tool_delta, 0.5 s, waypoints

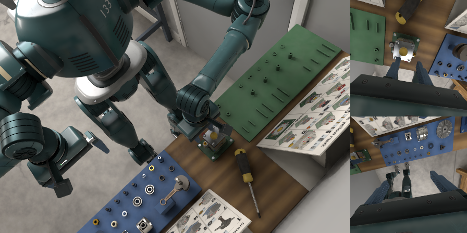R -333 590 162, 0 100 0, -74 0 -67, 110. L -78 787 299, 0 100 0, -74 0 -67, 42. Base. Camera 888, -18 89 41, 98 20 0

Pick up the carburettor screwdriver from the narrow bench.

R500500500 L586492500500500533500 B500500500
